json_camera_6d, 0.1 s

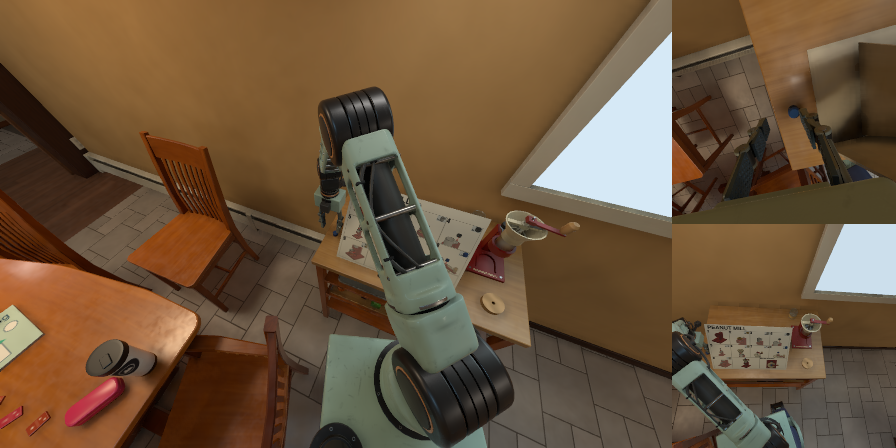R -20 4 895, 0 62 79, 92 31 -24, 54. Base. Head 5 52. Camera 764, 0 -62 -79
{"arm": {"position": [-0.020, 0.004, 0.895], "rotation": [0.390, -0.726, 0.566, 0.921, 0.306, -0.241], "gripper": 0.054}, "base": [0.000, 0.000, 0.000], "head": [0.088, 0.907]}

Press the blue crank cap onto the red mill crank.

{"arm": {"position": [-0.016, 0.014, 0.905], "rotation": [0.386, -0.725, 0.570, 0.922, 0.309, -0.233], "gripper": 0.057}, "base": [0.000, 0.000, 0.000], "head": [0.089, 0.907]}
